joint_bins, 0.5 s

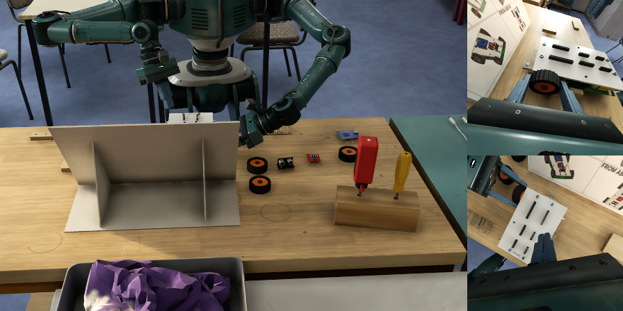R joints 82 70 -79 135 -104 74 -143, 397 -208 148, 36 21 -91, 49 -87 0, 0. L joints 78 18 -106 69 -22 44 -93, 493 -82 54, -17 -87 -47, -98 19 0, 57. Torso joints 404. Base. Camera 1769 -355 844, -82 20 -54, 24 97 0

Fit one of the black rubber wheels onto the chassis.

128 128 128 128 128 128 128 11 127 126 129 127 128 127 128 108 128 128 128 128
